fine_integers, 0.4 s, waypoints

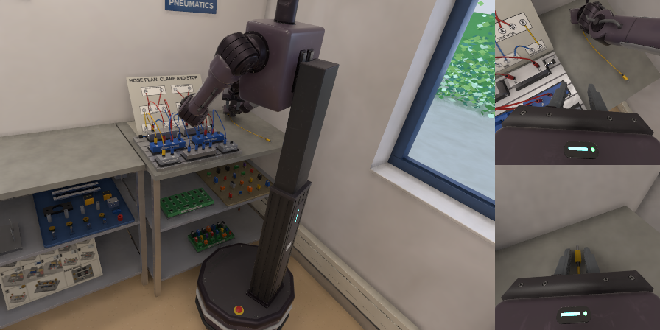R 613 -534 857, 63 -53 -58, -64 -77 0, 25. L 366 -210 1056, 33 -46 -82, -81 -59 0, 40. Base. Camera -481 1031 1612, 43 -75 -51, -82 -56 14
61276,-53366,85742,23867,-8649,12349,2465,36556,-20979,105571,24612,-12553,7678,4048,0,0,0

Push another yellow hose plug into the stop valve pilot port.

61318,-53432,85348,23864,-8650,12347,2465,36552,-20983,105573,24613,-12553,7674,4048,3,-1,2
